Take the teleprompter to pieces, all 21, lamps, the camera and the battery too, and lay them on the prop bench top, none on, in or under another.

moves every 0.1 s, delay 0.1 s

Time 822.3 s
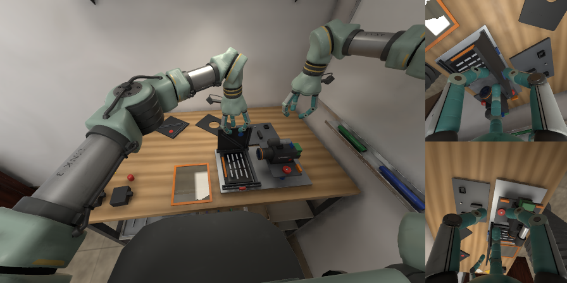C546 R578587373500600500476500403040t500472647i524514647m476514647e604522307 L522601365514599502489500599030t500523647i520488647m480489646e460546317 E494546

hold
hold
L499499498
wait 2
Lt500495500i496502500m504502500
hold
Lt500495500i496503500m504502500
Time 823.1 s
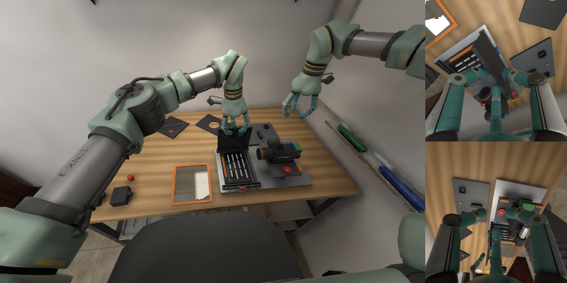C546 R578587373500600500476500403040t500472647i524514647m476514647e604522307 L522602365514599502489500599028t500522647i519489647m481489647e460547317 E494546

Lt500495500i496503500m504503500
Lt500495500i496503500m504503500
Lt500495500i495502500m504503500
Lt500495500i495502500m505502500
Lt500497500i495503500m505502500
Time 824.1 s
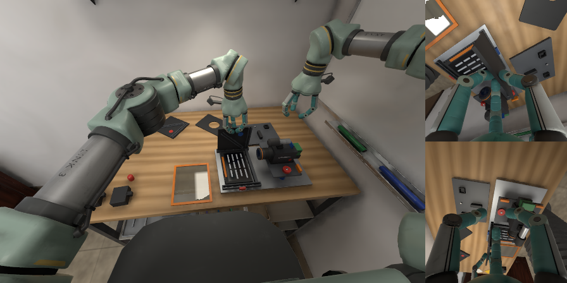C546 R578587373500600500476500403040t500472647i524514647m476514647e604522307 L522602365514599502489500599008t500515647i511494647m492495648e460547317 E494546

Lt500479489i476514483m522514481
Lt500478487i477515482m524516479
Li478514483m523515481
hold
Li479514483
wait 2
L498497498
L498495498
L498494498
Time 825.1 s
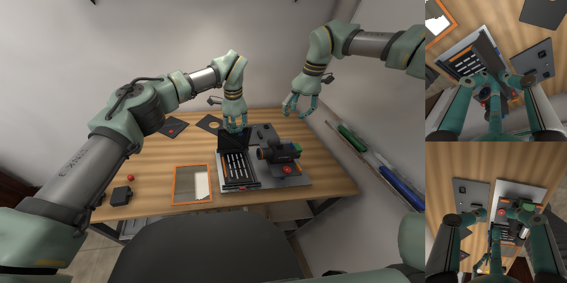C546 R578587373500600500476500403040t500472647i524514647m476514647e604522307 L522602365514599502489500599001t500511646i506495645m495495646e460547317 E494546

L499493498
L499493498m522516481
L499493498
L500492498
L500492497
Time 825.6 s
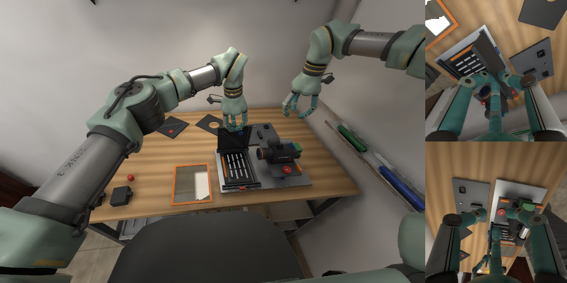C546 R578587373500600500476500403040t500472647i524514647m476514647e604522307 L522600365513599502489500599001t500512646i506495645m495495646e460546317 E494546

L500492497
L500492497
L499492498
L499492498
L498493498
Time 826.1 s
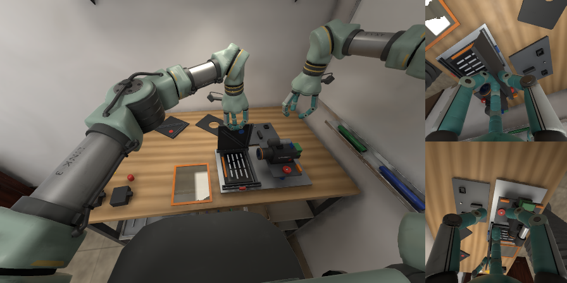C546 R578587373500600500476500403040t500472647i524514647m476514647e604522307 L522598365513599502489500599001t500512646i506495645m495495646e461544317 E494546

L498493498
L498494498
Lt499478487i480514484m521517482
hold
hold
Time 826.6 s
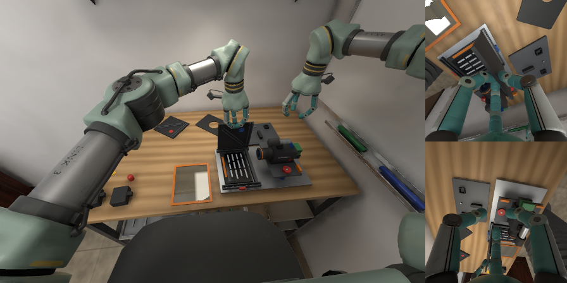C546 R578587373500600500476500403040t500472647i524514647m476514647e604522307 L522596365514599502489500599001t500512646i506495645m495495646e461543317 E494546

hold
L497497498
L494495498
L487492498501501500500e490502502
L480490497
L472487495501502500500
L466486494502502500500
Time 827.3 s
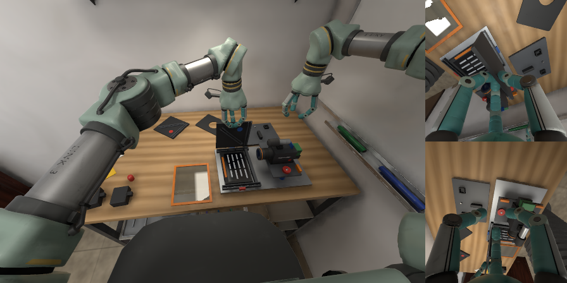C546 R578588373500600500476500403040t500472647i524514647m476514647e604522307 L520594365513599502490499599001t500511646i506495645m495495646e457543317 E494546

L462485494502503500500
L460485494503503499500
L456488494505504499500t499478486i480515484m520517482
L452490494507505499500
L447492496508506500500
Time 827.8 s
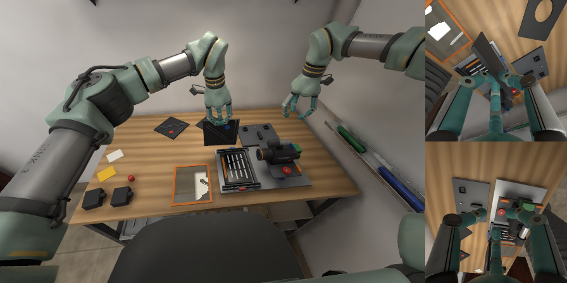C546 R578588373500600500476500403040t500472647i524514647m476514647e604522307 L506590363514599505493496600001t500511646i506495645m495495646e441542318 E494546

L443493498509507500500
L441494500510507499500
L440495500511508499500
L440495499511508499500
L440496498511508499500
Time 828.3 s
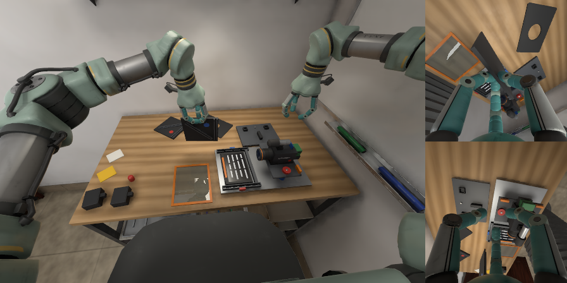C546 R578588373500600500476500403040t500472647i524514647m476514647e604522307 L485588363516597516502483599001t500511646i506495645m495496646e418542314 E494546

L440496497511507499500t499478486i481515485
L440496496511507499500t499478486
L441496496511507500500t499478486
L441497497511508499500t499478486
L442499500512507499500t499478486
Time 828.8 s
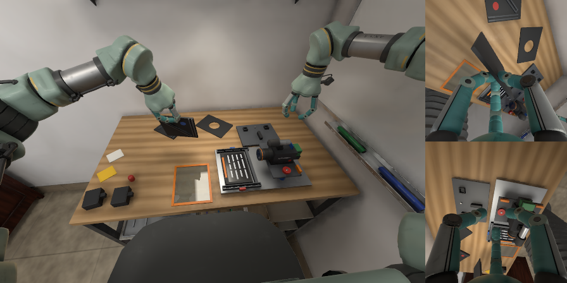C546 R579588373500600500476500403040t500472647i524514647m476514647e605522307 L462587363519594529512469594001t500511646i506495645m495496646e396544303 E494546

L443502504513507498500t499477486i482515485
L445507510514506498500t499477485
L447512515514505497500t499477486m519517483
L448515519515504496500t499477485
L448518521516504496500t499477485
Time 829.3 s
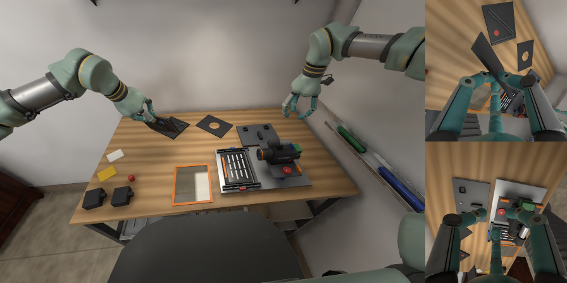C546 R579588373500600500476500403040t500472647i524514647m476514647e605523307 L441589366525587542519453586001t500511646i506495645m495496646e379550290 E494546

L448519522516504495500t499477485
L447521523516504495500t500480488i478514482m523515481
L447521522516503495500
L447521521516503496500
L448520520517503496500
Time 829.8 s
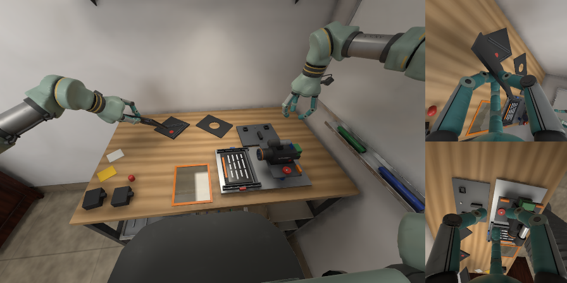C546 R579588373500600500476500403040t500472647i524514647m476514647e605523307 L421597376533575557520435574001t500511646i506495645m495495646e371561279 E494546

L450520520517503496500
L450520520517503495500
L452520520516503495500
L454520519516503496500
L458520517515503496500
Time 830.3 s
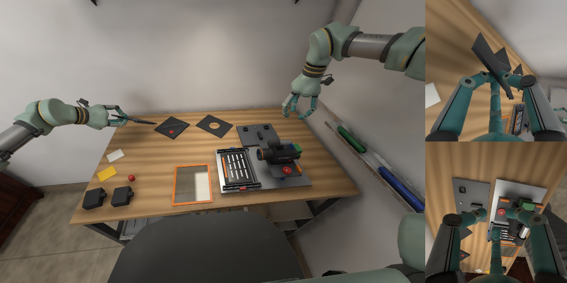C546 R579588373500600500476500403040t500472647i524514647m476514647e605523308 L402605384540560570518420558001t500511646i506495645m495495646e369572273 E494546

L467522514513502497500
L476524511510501497500
L487527508507501498500
L495528505506500498500
L500527504
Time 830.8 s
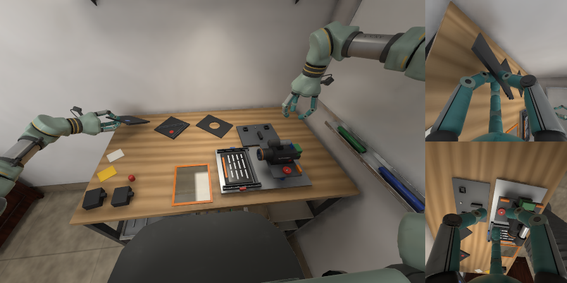C546 R579588373500600500476500403040t500472647i524514647m476514647e605523307 L389614391545546577516412544001t500511646i506495645m495495646e374582276 E494546

L503524503504500499500
L503517502
L503510502
L502505500
L501501500501499500500
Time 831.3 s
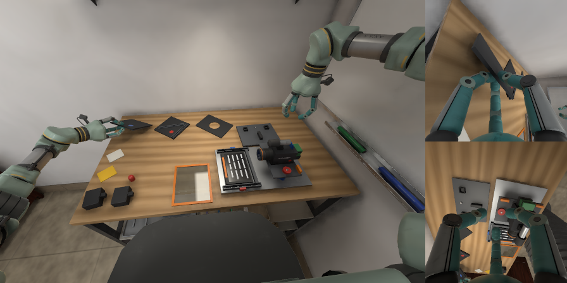C546 R579588373500600500476500403040t500472647i524514647m476514647e605522307 L389623392546542578515410540001t500511646i506495645m495495646e378588278 E494546

hold
hold
hold
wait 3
L502497498
L503497498
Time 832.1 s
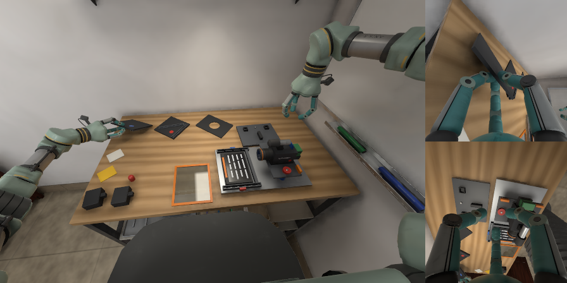C546 R579588373500600500476500403040t500472647i524514647m476514647e605522307 L389624393545542579515409540001t500511646i506495645m495495646e379589278 E494546

hold
hold
hold
L501499499
L501502499t500482490i481512485m520513484
L501505499t500484492i484511488m517512487
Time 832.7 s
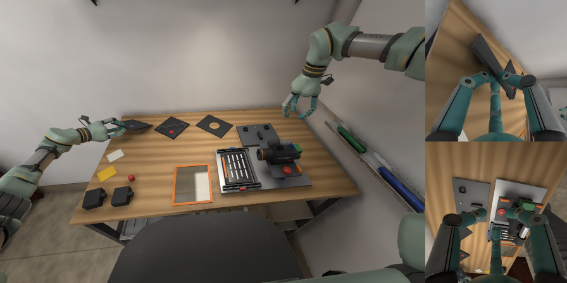C546 R579588373500600500476500403040t500472647i524514647m476514647e605522307 L390624393545542579515409540001t500511646i506495645m495495646e379589278 E494546

L501508498t500486492i485510489m516511488
L501509497t500487493i486510490m514510489
L501509496i487509491m514510490
L501509496t500488494i488508492m513509491
L501509496
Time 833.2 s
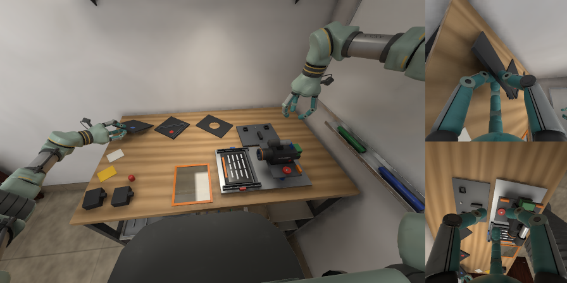C546 R579588373500600500476500403040t500472647i524514647m476514647e605523308 L390627392545541579514409539001t500512646i506495645m495495646e380590278 E494546

L500509496i489508492m512509491
L500508496t500489494
L500508496
L500507496
L500507497i489508493m511509492
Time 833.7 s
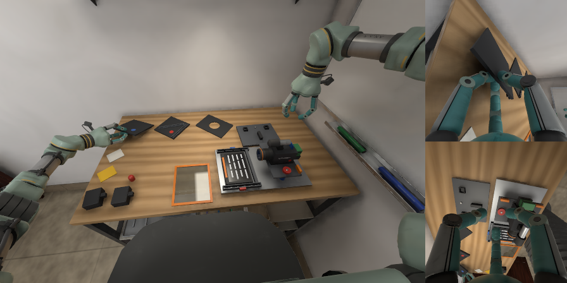C546 R579588373500600500476500403040t500472647i524514647m476514647e605523308 L390631391545541579514409539002t500511646i506495645m495495646e381592278 E494546

L499507497
L500506498t500490495
L500504498
L501502498
hold
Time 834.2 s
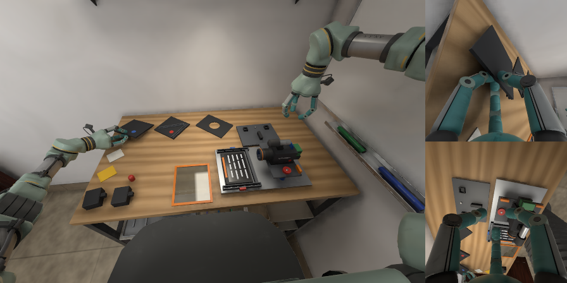C546 R579588373500600500476500403040t500472647i524514647m476514647e605523308 L389634391545541579514409539002t500511646i506494646m495494646e382594278 E494546

hold
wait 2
Lt500504499i499500500m501500500
Lt500506501i499500500m501500500
Lt500510504i499500500m501500500
Lt500510503i499501499m501501499
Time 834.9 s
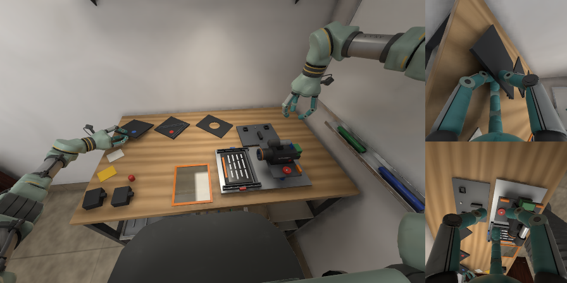C546 R579588373500600500476500403040t500472647i524514647m476514647e605523308 L389635391545541579514409539006t500515646i507494646m494494647e382594278 E494546

Lt500510503
Lt500510502
Lt500510502
Lt500511502
Lt500511501
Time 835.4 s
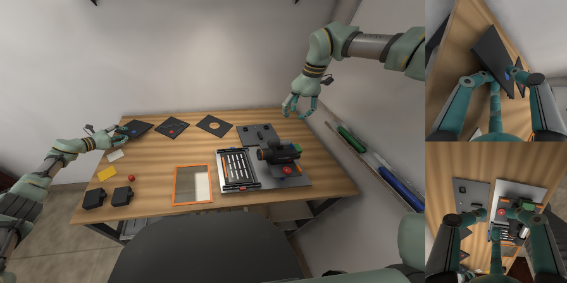C546 R579588373500600500476500403040t500472647i524514647m476514647e605523308 L389635391545541579514409539016t500531651i507494646m494494647e382594278 E494546

Lt500511501
Lt500511500
Lt500511500
Lt500511500
Lt500511499
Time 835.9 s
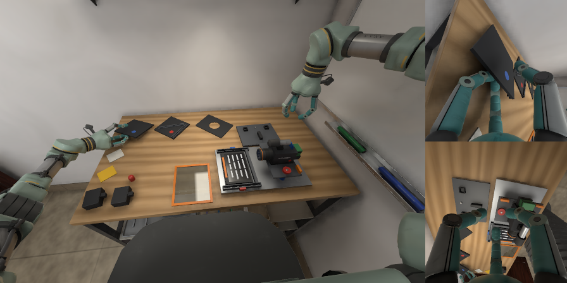C546 R579588373500600500476500403040t500472647i524514647m476514647e605523307 L389635391545541579514409539028t500548652i507494646m493494647e382594278 E494546

Lt500511499
L501498498498500502500t500511498
L501498498497499503500t500511498
L501497499493498506500t500511498
L502498499490496508500t500511497
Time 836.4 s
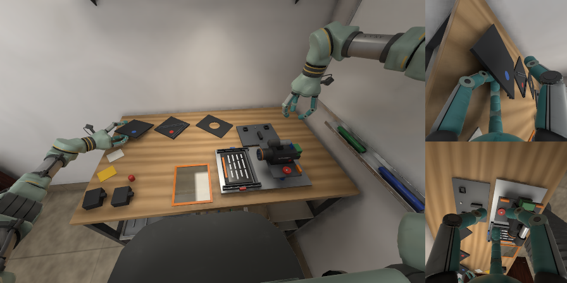C546 R579588373500600500476500403040t500472647i524514647m476514647e605523307 L389635391544543578516410541040t500566650i507494646m493494647e382593278 E494546

L502498500487495510500t500510497
L503498500486495511500t500508498
L503499501485496511500t500505499
L502499501484497510500t500504499
L501499501483498510500t500502499
